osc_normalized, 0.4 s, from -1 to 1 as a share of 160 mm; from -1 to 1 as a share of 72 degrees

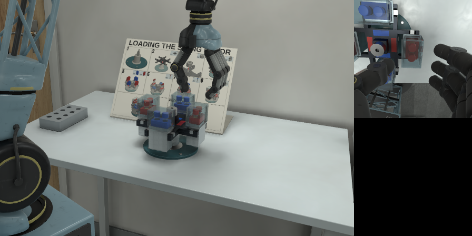R 626 -9 205, 1 -3 -100, 33 -95 3, 61, tips 0 -43 176, 30 41 178, 0 41 178, -30 41 178. Base. Camera -213 -663 514, 70 61 -36, 67 -74 3

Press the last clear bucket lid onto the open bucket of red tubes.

[-0.010, -0.110, 0.271, 0.000, 0.000, 0.000, -0.25, 0.000, -0.088, 0.000, 0.000, 0.089, 0.000, 0.000, 0.088, 0.000, 0.000, 0.088, 0.000, 0.000, 0.000, 0.000]
